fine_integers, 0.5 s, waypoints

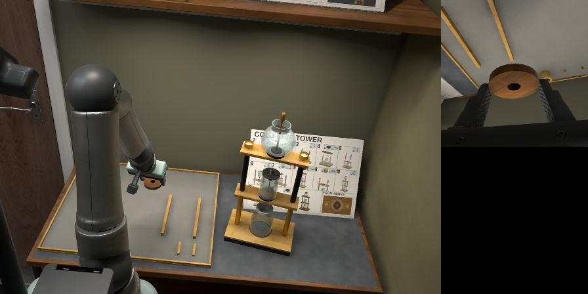R 482 -26 1010, 49 -9 -87, 17 98 0, 57. Base. Camera -553 -210 1910, 81 -2 -59, 4 -100 8
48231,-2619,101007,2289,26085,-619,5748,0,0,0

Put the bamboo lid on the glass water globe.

47310,-13282,117485,4077,25899,-1079,5073,0,15,0
